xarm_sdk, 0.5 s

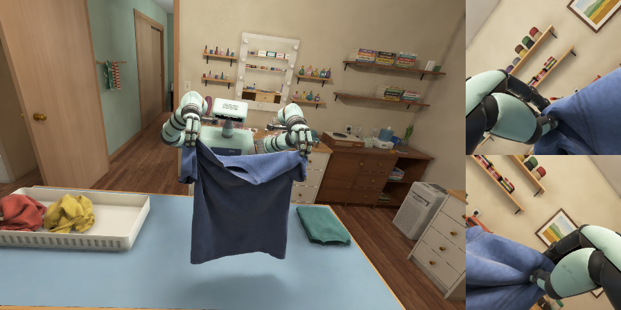R 768 -149 1295, 66 0 -75, 75 0 66, 0, tips 15 39 102, 18 50 106, 4 45 104. L 769 169 1292, 67 0 -75, -75 0 -67, 0, tips 15 -38 102, 18 -49 106, 3 -40 103. Base. Camera 1306 -98 1514, -91 11 -41, 7 99 11
right.set_servo_cartesian([767.6, -149.1, 1295.3, 138.8, 0.0, 90.1])
right.set_gripper_position(0)
right.move_thumb(14.9, 39.1, 101.9)
right.move_index(18.3, 49.5, 106.2)
right.move_middle(4.4, 44.6, 104.1)
left.set_servo_cartesian([768.6, 168.8, 1292.4, -138.3, -0.2, -89.9])
left.set_gripper_position(0)
left.move_thumb(15.4, -38.0, 102.5)
left.move_index(18.3, -48.9, 105.5)
left.move_middle(2.7, -40.0, 102.9)
base.move(0.0, 0.0, 0.0)

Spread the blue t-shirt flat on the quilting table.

right.set_servo_cartesian([829.6, -149.8, 1271.0, 129.3, 0.2, 90.2])
right.move_thumb(18.3, 69.8, 80.5)
right.move_index(15.9, 20.0, 89.8)
right.move_middle(4.3, 33.9, 98.1)
left.set_servo_cartesian([831.5, 168.8, 1269.3, -129.3, -0.1, -90.1])
left.move_thumb(18.8, -70.5, 79.6)
left.move_index(15.7, -20.7, 89.5)
left.move_middle(4.3, -31.9, 97.7)
